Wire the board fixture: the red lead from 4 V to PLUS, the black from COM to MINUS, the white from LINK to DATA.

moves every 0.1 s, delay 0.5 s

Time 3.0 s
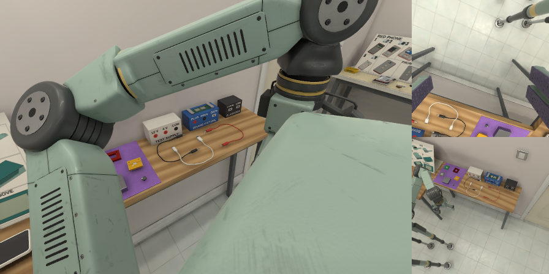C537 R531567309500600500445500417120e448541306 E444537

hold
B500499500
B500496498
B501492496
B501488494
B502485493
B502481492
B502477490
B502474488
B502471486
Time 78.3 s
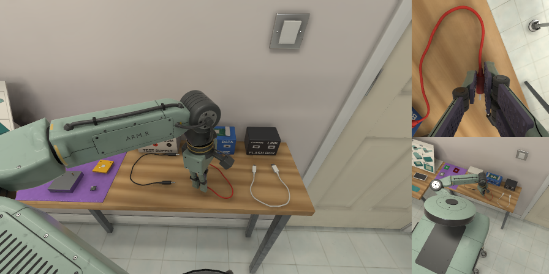C541 R495618329500600500451500413010e420555278 E500541

R480498515501515500500e497505497
R480500512500515501500
R480501510500516501500
R481501510500515500500
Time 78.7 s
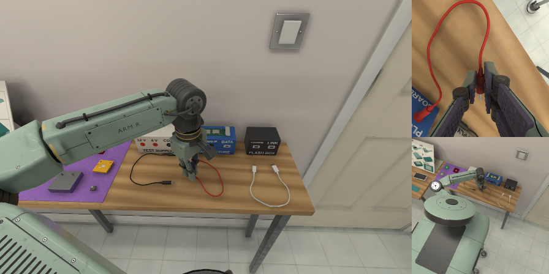C541 R487615337500600499432500426010e419559278 E500541

R481500510500515500500
R480501511500516500500
R480502511501515500500
R479503511501515501500e498505497
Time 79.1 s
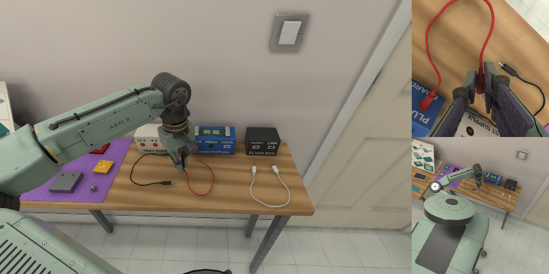C541 R479615343500600500417500444010e418562277 E500541

R479504512500515501500
R479504513500514500500
R479504513500513500500
R480504512501511500500
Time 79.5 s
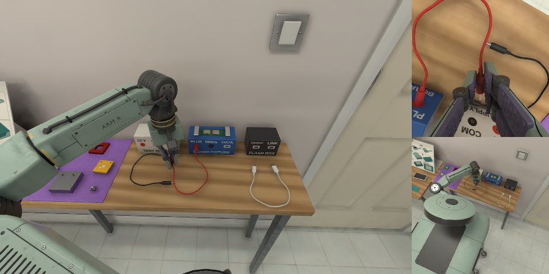C541 R471615347501600499407500464010e416566276 E500541

R482504511501509501500
R486504509500506501500e501500502
R491503506500504500500
R496502503500502500500
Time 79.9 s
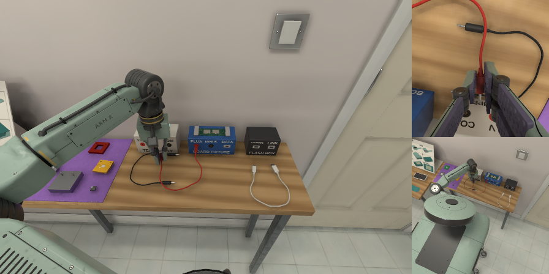C541 R461616352501600499401500486010e416569276 E500541

hold
R500500500
hold
hold
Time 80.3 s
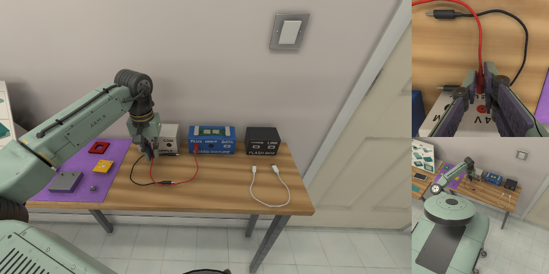C541 R454618357500600500400500499010e416571276 E500541

R500499501
R501498503
R501497503
R500498503
R500498503
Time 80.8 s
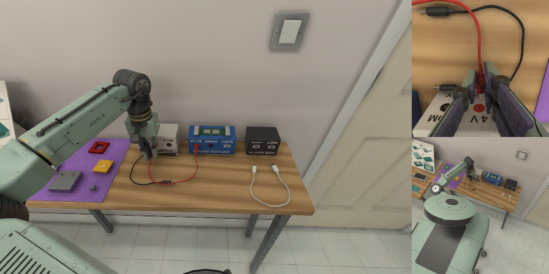C541 R453618358500600500400500501010e416571277 E500541

R501499503
R501499502
hold
hold
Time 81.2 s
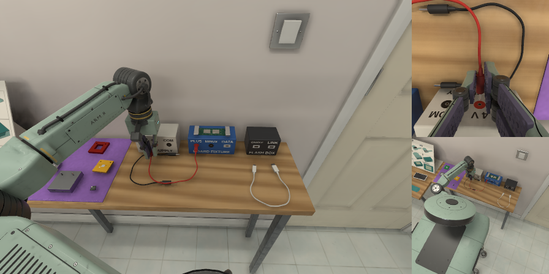C541 R453617359500600500400500501010e416570278 E500541

R500502501
R500503501
hold
R500501500
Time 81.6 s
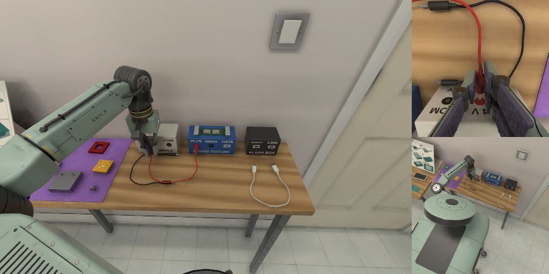C541 R453617360500600500400500501010e417570279 E500541

hold
hold
hold
R500500501
R500500502
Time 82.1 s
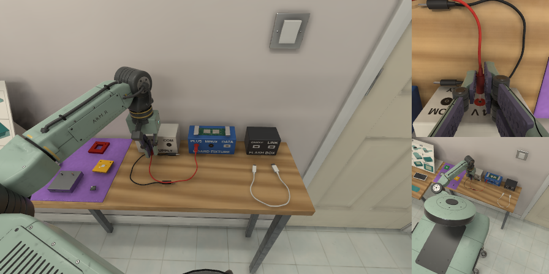C541 R453618360500600500400500501010e417570279 E500541

R500500502
R500500502
R500500502
R500500502
R500500503
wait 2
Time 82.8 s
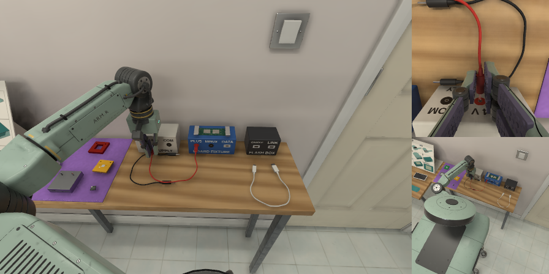C541 R453618361500600500400500501010e417571279 E500541

hold
R500501501
hold
R500500502
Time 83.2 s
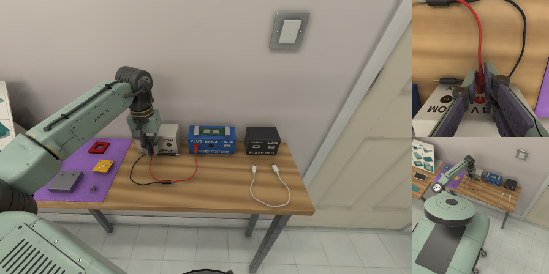C541 R453618362500600499400500501010e417571280 E500541

hold
hold
R500501502
hold
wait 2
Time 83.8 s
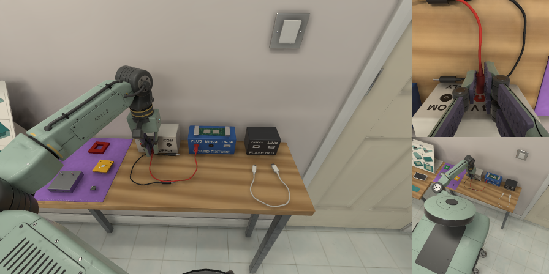C541 R453618362500600500400500501010e418571280 E500541

R500501502
hold
hold
hold
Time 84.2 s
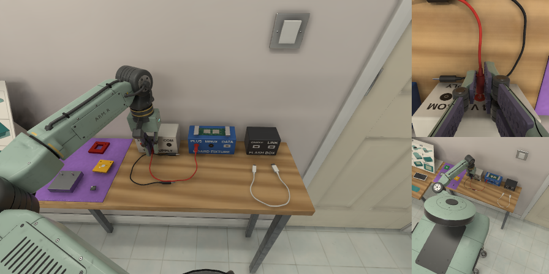C541 R453618362500600500400500501010e418571281 E500541

R500501502
hold
hold
R500501502
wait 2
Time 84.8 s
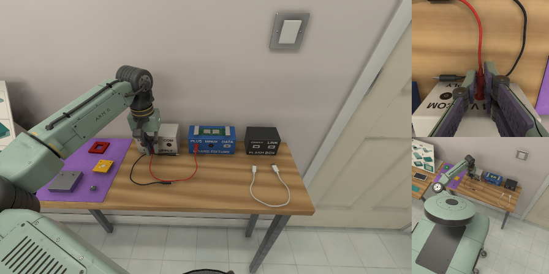C541 R453618363500600500400500501010e418571281 E500541

R500501502
hold
R499501503
hold
R500500503501500500500
R500500503
hold
R500500504500500499500
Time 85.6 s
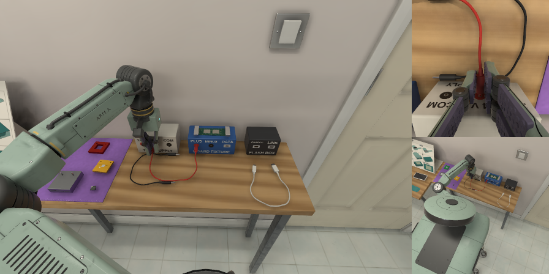C541 R453618363500600499400500501010e418571282 E500541

hold
R500500505
R500500505500501500500
R500500505
R500501505500500500500
hold
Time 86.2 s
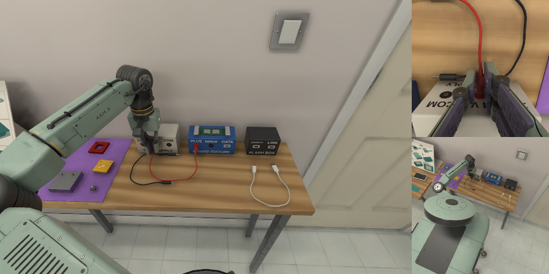C541 R453618363501600499400501501010e418571282 E500541

R500500503500500500500
R501500504
R501500504500500500500
R501501504500500500500
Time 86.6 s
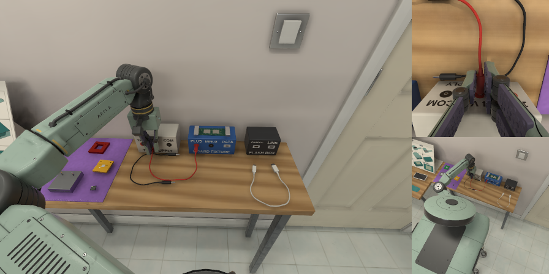C541 R453618364501600497400501502010e419571283 E500541

R500501504
R500501504500500500500
R500501505
R500500505500500500500
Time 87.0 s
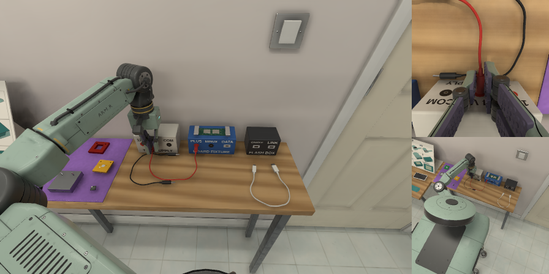C541 R453617364501600496400501502010e419571284 E500541

R500500505500500499500
R500501501500500500500
hold
hold
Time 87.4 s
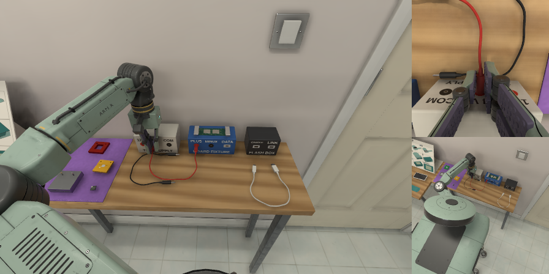C541 R453617365501600495400501502010e420571285 E500541

R500501501
hold
hold
hold
